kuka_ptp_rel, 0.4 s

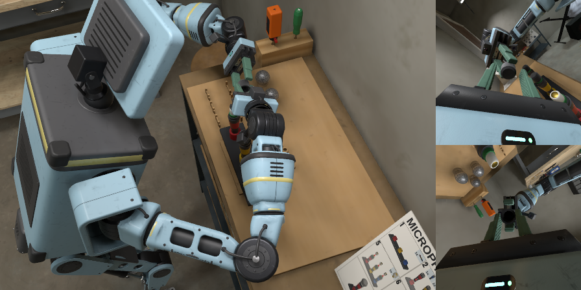R joints 109 47 -67 114 112 -44 1, 484 -32 281, 14 91 -39, -90 28 34, 30. L joints 107 36 -77 91 -12 53 -143, 490 -7 278, -29 -96 2, -47 13 -87, 49. Torso joints 405. Base. Camera 144 -822 1291, 17 54 -83, 92 -38 -6

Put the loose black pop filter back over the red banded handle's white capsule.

R: GRIP(0.0)
L: PTP_REL {A1 0.10, A2 -0.03, A3 -0.05, A4 0.02, A5 -0.06, A6 0.00, A7 0.10}
L: GRIP(1.0)
